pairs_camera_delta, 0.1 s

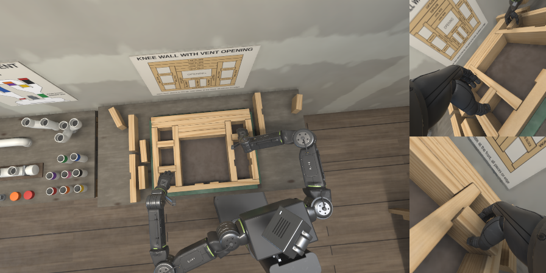R 219 0 1401, 8 26 96, -14 -95 26, 32, tips 12 15 104, 17 60 105, 4 60 105, -11 59 103, -23 58 91. L -188 240 1188, 1 20 98, -20 96 -19, 48, tips 13 -9 104, 18 -70 105, 3 -69 105, -10 -70 102, -23 -72 92. Base. Camera 1460, 0 -20 -98

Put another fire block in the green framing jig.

R: position x=+0 y=+3 z=+12 rotation rx=+0.1 ry=+0.0 rz=+0.1 grip=-15 thumb thumb_x=+1 thumb_y=+39 thumb_z=-16 index index_x=+0 index_y=-21 index_z=-7 middle middle_x=+0 middle_y=-9 middle_z=-3 ring ring_x=+0 ring_y=-5 ring_z=-1 little little_x=+0 little_y=-2 little_z=+0 | L: position x=+0 y=+0 z=+0 rotation rx=+0.0 ry=+0.1 rz=+0.0 grip=+1 thumb thumb_x=+0 thumb_y=+0 thumb_z=+0 index index_x=+0 index_y=+0 index_z=+0 middle middle_x=+0 middle_y=-1 middle_z=+0 ring ring_x=+0 ring_y=-1 ring_z=+0 | base forward=+0 left=+0 turn_left=+0.0
